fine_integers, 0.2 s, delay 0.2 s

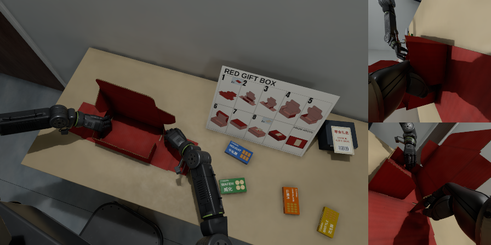R 555 -69 45, 15 40 -90, 33 84 43, 3, tips 13 31 104, 18 47 106, 3 47 105, -11 48 103, -23 49 91. L 496 214 22, 62 -2 -79, 3 100 0, 0, tips 11 -34 103, 17 -44 105, 4 -43 105, -10 -42 102, -24 -41 92. Base. Camera 287 -288 1027, 34 19 -92, 48 -88 0
55479,-6901,4497,5482,29401,6585,296,1254,3141,10438,1758,4696,10568,305,4698,10509,-1076,4777,10269,-2287,4917,9116,49648,21352,2226,438,24761,-105,0,1109,-3394,10344,1664,-4397,10507,388,-4287,10491,-1008,-4189,10193,-2355,-4084,9219,0,0,0

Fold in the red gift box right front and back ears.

54955,-5632,4542,6572,29283,5805,303,1211,3129,10504,1797,4736,10594,287,4680,10504,-1077,4772,10271,-2293,4920,9114,49579,21368,1312,445,24789,-103,0,1624,-6208,8829,1637,-2791,9728,447,-3518,10090,-998,-3964,10083,-2190,-3903,9106,-6,1,2
